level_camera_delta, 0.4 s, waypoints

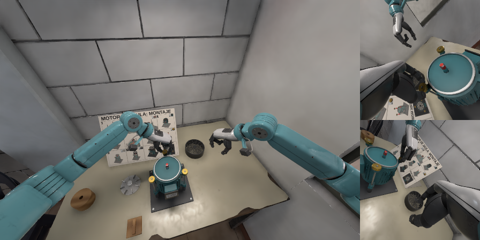R 172 446 341, -1 100 0, -69 0 73, 23, tips 15 20 124, 15 73 126, 6 43 74. L -75 476 349, 0 100 0, -97 0 -23, 6, tips 8 -33 124, 23 -64 125, 7 -45 70. Base. Camera 1432, 0 63 78, 100 0 0

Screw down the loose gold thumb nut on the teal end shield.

R500500500500500500499t500500500i500500500m500500500 L500501500500500500504t495504500i504497500m500500500 B500500500
